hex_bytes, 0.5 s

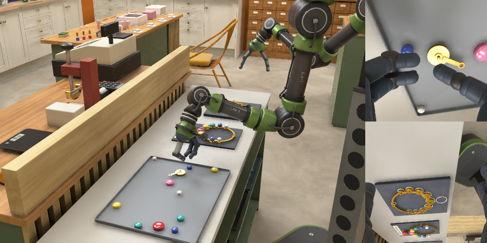R 391 616 2105, -8 97 -25, 95 0 -32, 126, tips 0 -75 146, 12 74 147, -12 74 147. L 12 726 1286, -1 100 -1, -62 -1 -79, 15, tips 0 17 129, 12 -15 131, -12 -16 131. Base. Camera 1608, 0 41 91, 100 0 0

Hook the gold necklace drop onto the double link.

7FC8007FF8008008000008008008008008008008008008008018077FC80580280CFEC80078B7FD80085F7FF8008577FF800800800
